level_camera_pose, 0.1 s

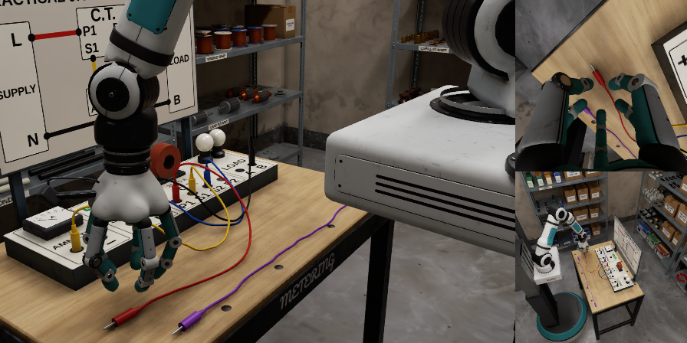R -177 394 637, -5 100 -6, 58 7 81, 49, tips 0 -32 147, 31 -10 146, 19 26 147, -19 26 146, -31 -10 147. Base. Camera 1267, 0 36 93, 100 1 0
R456598409495600494558507581049t500500500i500500500m500500500r500500500l500500500 B500500500

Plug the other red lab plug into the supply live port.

R456599409495600494560507580049m500501500
